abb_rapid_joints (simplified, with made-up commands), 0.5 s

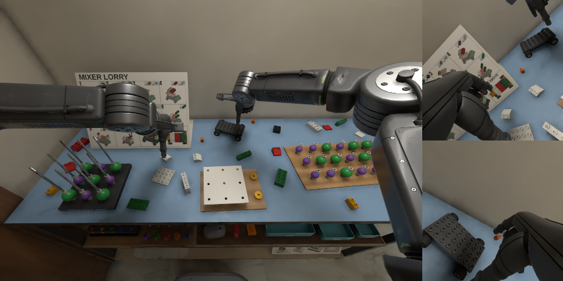R joints 106 21 -119 78 73 -62 81, 657 -117 119, -2 0 -100, 96 -28 -2, 54, tips 13 -6 105, 13 84 105, 5 37 62, -8 34 56, -18 33 50. L joints 115 48 -106 131 67 -78 87, 457 126 187, 0 0 -100, -100 0 0, 81, tips 13 10 103, 18 -89 104, 3 -90 105, -11 -90 102, -24 -88 86. Torso joints 630. Base. Head 0 46. Camera 134 0 522, 70 0 -72, 0 -100 0
T_ROB_R: MoveAbsJ [106.2,20.9,-118.8,77.5,72.6,-61.7,81.3], v10, fine, tool0;
T_ROB_R: g_MoveTo 54.1;
T_ROB_R: Set_thumb [12.9,-6.0,104.6];
T_ROB_R: Set_index [13.1,84.4,105.2];
T_ROB_R: Set_middle [5.2,37.0,62.1];
T_ROB_R: Set_ring [-8.4,33.6,55.8];
T_ROB_R: Set_little [-18.3,32.7,50.4];
T_ROB_L: MoveAbsJ [114.9,47.8,-105.5,131.1,67.3,-77.5,87.0], v10, fine, tool0;
T_ROB_L: g_MoveTo 80.6;
T_ROB_L: Set_thumb [12.6,10.4,103.3];
T_ROB_L: Set_index [17.7,-89.0,104.3];
T_ROB_L: Set_middle [3.3,-89.5,105.2];
T_ROB_L: Set_ring [-10.5,-90.1,102.1];
T_ROB_L: Set_little [-23.7,-87.9,85.7];
Set_torso [630.2];
Set_base [0.0,0.0,0.0];
Set_head [-0.1,45.8];

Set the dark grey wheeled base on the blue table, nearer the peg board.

T_ROB_R: MoveAbsJ [97.2,10.9,-118.4,61.0,70.9,-60.0,82.4], v150, fine, tool0;
T_ROB_R: g_MoveTo 53.7;
T_ROB_R: Set_thumb [12.8,-6.1,105.0];
T_ROB_R: Set_index [13.1,84.6,105.2];
T_ROB_R: Set_middle [5.3,36.5,61.9];
T_ROB_R: Set_ring [-7.6,33.7,55.6];
T_ROB_R: Set_little [-18.1,33.0,50.9];
T_ROB_L: MoveAbsJ [115.0,47.8,-105.5,131.2,67.3,-77.6,87.0], v10, fine, tool0;
Set_base [0.0,-0.1,0.0];
